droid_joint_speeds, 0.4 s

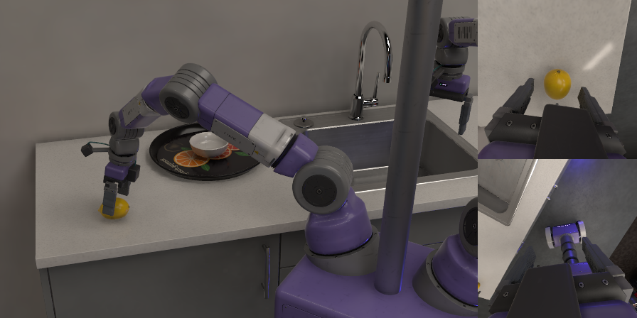R joints -41 35 -8 85 -13 72 39, 427 51 285, 0 0 -100, 0 -100 0, 94. L joints 107 39 34 77 -41 43 -133, 47 744 54, -6 20 -98, -95 -30 0, 90. Torso joints 324. Camera -1085 -285 984, 76 45 -48, 51 -86 0

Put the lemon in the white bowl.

[0.00, 0.00, 0.00, 0.00, 0.00, 0.00, 0.00, 0.00, -0.08, 0.13, -0.09, -0.10, -0.04, -0.05, 0.14, 0.12, 0.000]
